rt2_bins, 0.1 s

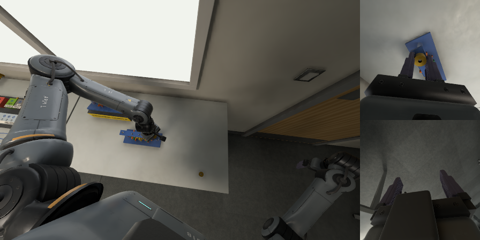R 501 -583 182, -2 -33 -95, -11 -94 33, 94. L 292 247 127, 0 0 -100, -97 25 0, 28. Base. Head 28 69. Camera 210 26 850, 32 17 -93, 46 -89 0

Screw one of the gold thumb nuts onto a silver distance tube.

0 128 128 128 128 128 128 0 128 128 127 128 128 89 140 128 128 128 128 128
